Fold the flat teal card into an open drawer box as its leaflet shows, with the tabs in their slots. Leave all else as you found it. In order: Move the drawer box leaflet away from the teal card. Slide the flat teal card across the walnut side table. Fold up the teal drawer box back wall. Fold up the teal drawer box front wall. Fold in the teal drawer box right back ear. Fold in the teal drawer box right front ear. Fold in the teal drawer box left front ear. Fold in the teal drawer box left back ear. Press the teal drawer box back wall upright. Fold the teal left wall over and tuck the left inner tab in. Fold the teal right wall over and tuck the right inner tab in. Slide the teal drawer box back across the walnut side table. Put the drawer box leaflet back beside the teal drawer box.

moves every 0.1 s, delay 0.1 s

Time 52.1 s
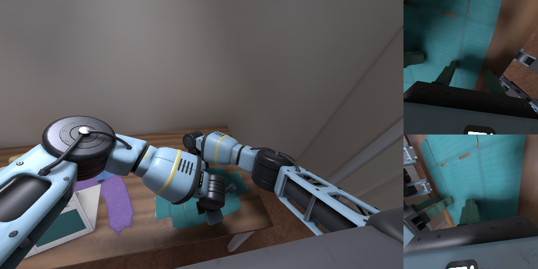C543 R499645320516582444477558578000e549583304 L506647294498600505527505404065e443549292

L499502502500499500500
R501510500 L498502505500494500500
R501511500 L496502508501491500500
L496501512501493500500
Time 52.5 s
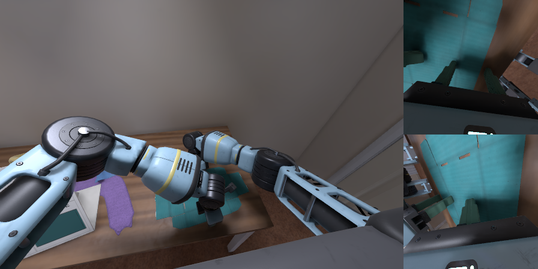C543 R500645320516581444477558578000e549583304 L506647294499600503531504405065e443549292

L496501512
L498501508
hold
hold
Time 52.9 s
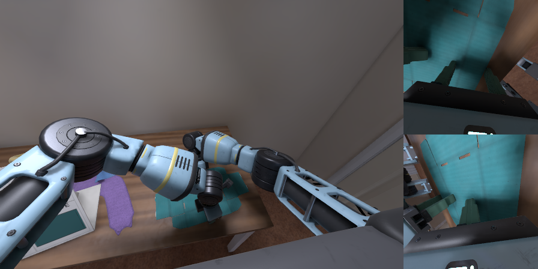C543 R499645320516581444477558578000e549583304 L505647296499600503536503407066e441550292

L498499507505500494500
L498497507507501487500
L499497507506506486500
L501496508506511490500
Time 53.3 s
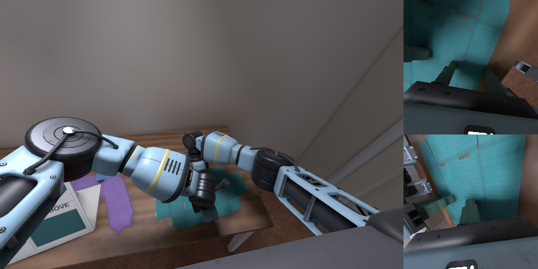C543 R499644320516581444477558578000e549583304 L505646296511599508534503406066e436549292

L500492509509507499500e501488500
L498486510512500508500
L499482507513497512500
L498481506513496513489
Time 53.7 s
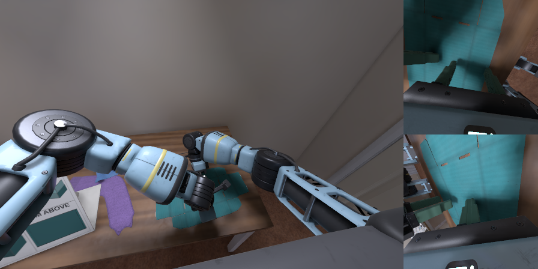C543 R500645320516581444477558578000e549583303 L505642298510598520527517405065e435545292

L497483508512495514500
L497487509512496514484e523501499
L497491510514498511500e513515500
L496495511517499507486e507520500
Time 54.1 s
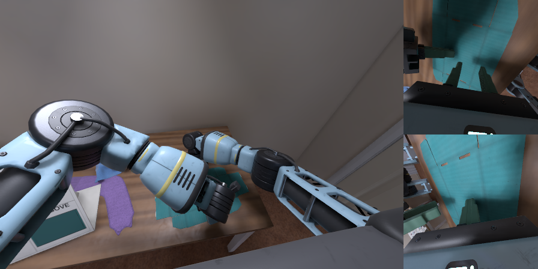C543 R499645320516581444477558578000e549583303 L504635301489592538527540412039e446540292

L496499513517500505500e505521500
L496503513515500505490e505522499
L496508513509500503500e499523499
L497511513503500501494e493521499
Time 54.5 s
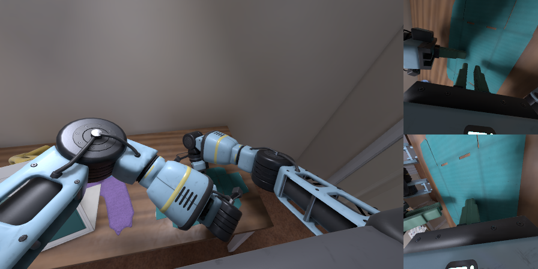C543 R499645320516581444477558578000e549583304 L502635306482579558523561424016e449550292

L497513510e494516499
L498512505500500500490e498511499
L499512502e497515498
R501509500 L500514501e495521497
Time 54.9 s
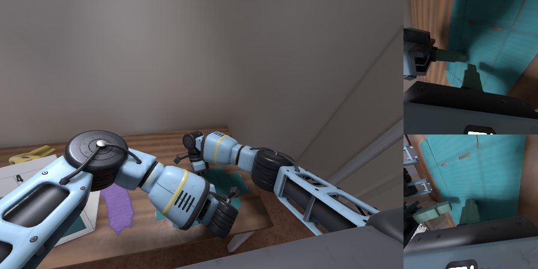C543 R499645320516581444477558578000e549583303 L501640309482579559523562425000e447557291

R501499500 L500512502e497516498
R500488501502500501520 L499509502
R498483508508500503500 L500504501
R496484515515500505533
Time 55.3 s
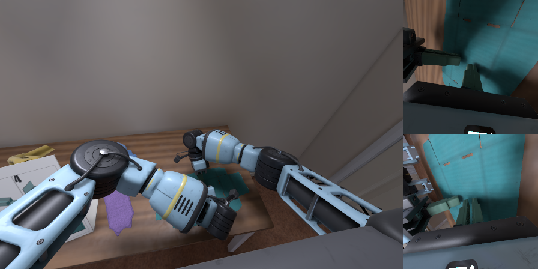C543 R500641319516583446477556580015e552583303 L501644309482579559523562425000e445563289

R494490519518500505500
R493495521518499505527
R493502521517499505500
R494507521517500505510
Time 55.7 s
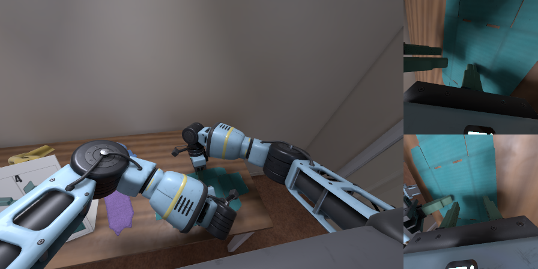C543 R497637328509595470473531591061e558579306 L501644309482579559523562425000e446563290

R495511518518500505500
R496516514517499505500
R498518508510499503500
R499518502e502504497
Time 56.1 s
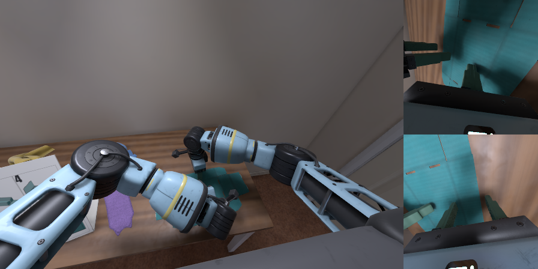C543 R495643335502600494470506595065e563580306 L501644309482579559523562425000e445563290

R500511500501500501500
hold
hold
hold
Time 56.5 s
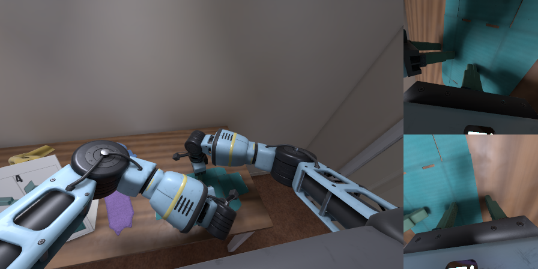C543 R495645336501600497471503595064e564581305 L501645309482579559523562425000e445563290

R502503498498497499500 L499506501500501500500
R504502496498494499500 L499510501
R505502493 L499510501500501500500
R504502491 L499512501e497512497
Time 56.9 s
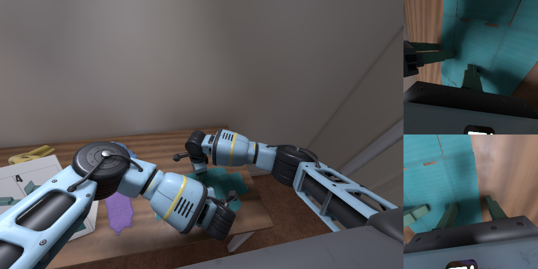C543 R496645335502600497466504594065e564581306 L501646309482578560523562425000e446564290

R503502491 Le496513497
R503502492
hold
R502501495498499500500
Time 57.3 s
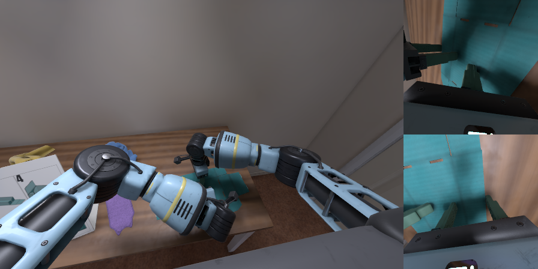C543 R497646333501600497466503594066e567582305 L502646309482578560522563425000e445566289

hold
hold
R501500495494499506500
R501499495491500512500
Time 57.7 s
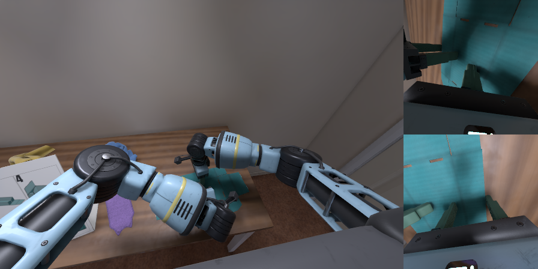C543 R497645333500600497466503594067e567582305 L501646309482578560522563425000e445566289

R500499494491507511500
R498499494492512506500
R498497495489509499500
R500493495484503494500
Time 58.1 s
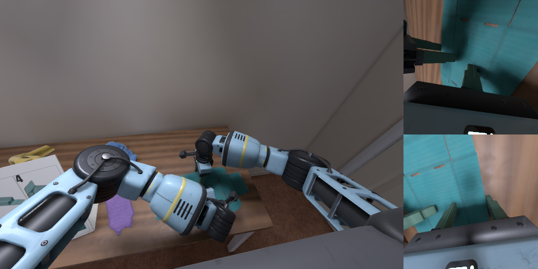C543 R496645332485598488476508597067e573585303 L501646309482578560522563425000e445566289

R501487494482498491500
R502484492482496490500
R503483490483495489500
R504484489484494488487
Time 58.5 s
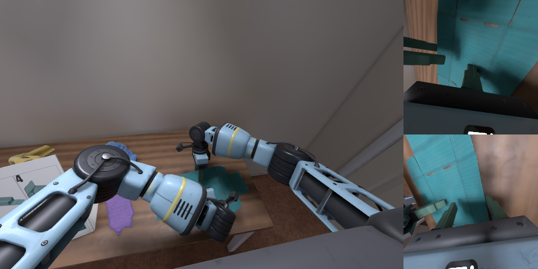C543 R496638332498594467476532592067e562581306 L501646309482578560522563425000e445566289

R503487489486494489500
R503490490488496492478
R503493490490498495500e487494500
R504495489492499497486e496496502
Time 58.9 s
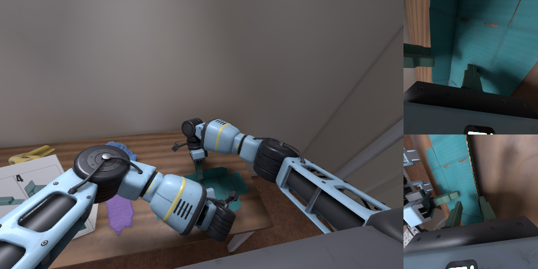C543 R498633327514586451476551583040e550577307 L501646310482578561522563426000e445566290

R504499488492499497500e497499500
R504504487491500497489e496502499
R503509488e500502499
R503512489498500500494e506502500
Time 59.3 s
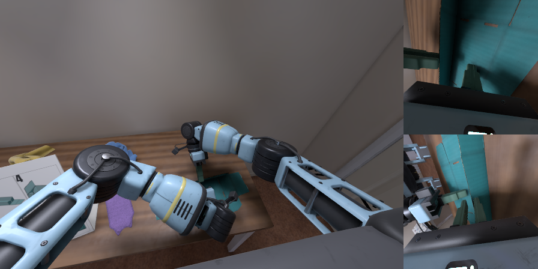C543 R499633322517579442478561576016e549576307 L501646309482578561522563426000e445566290

R503513493499500500500e505503500
R502513497499500500491
R501514500
R500516501
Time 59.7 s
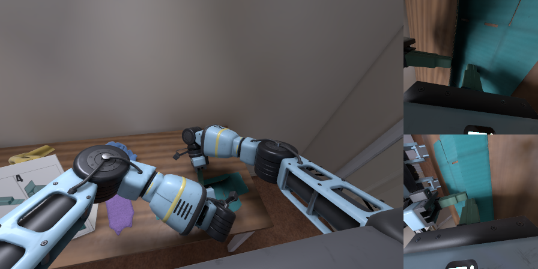C543 R500638319517579441478562575000e550577307 L501646310482578561522563426000e445566290

R500517502
R501517502
R501516501
hold
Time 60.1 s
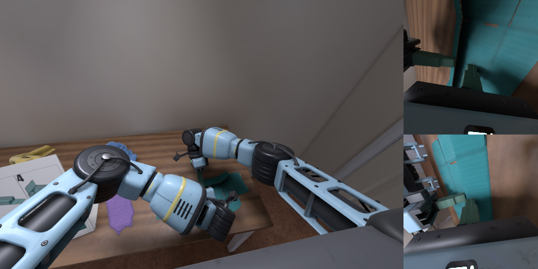C543 R500640319518578440478563574000e548578306 L501646310482577561522563426000e445566290

hold
hold
hold
hold
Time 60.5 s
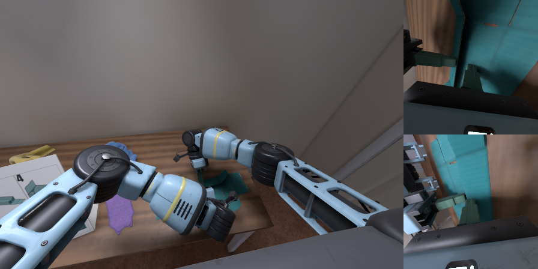C543 R500641319518578439478563574000e548579306 L501646310482577561522563426000e445566290

hold
hold
hold
hold
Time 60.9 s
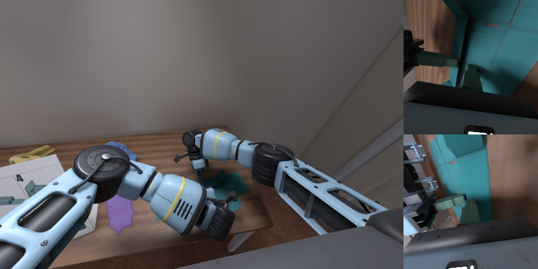C543 R500641319518578439478563574000e548579306 L501646310482577561522563426000e445566290

hold
hold
hold
hold
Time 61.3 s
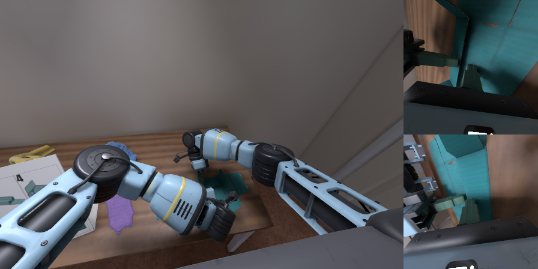C543 R500642318518578440478563574000e548579306 L501646310482577561522563426000e445566290

hold
L499500501
L500490500497500499516
L501485496492500498500
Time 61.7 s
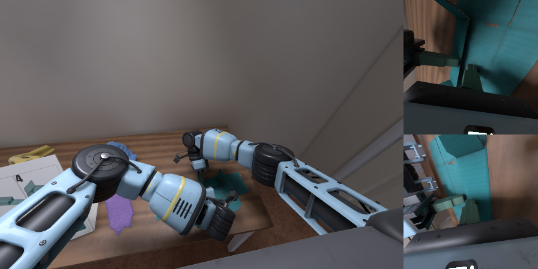C543 R500642318518578440478563574000e548579305 L501645309482578560522562425000e444566290

L503486490487500496531
L504491485484500495500e487491502
L505495484484500495519
L505499484484500496500
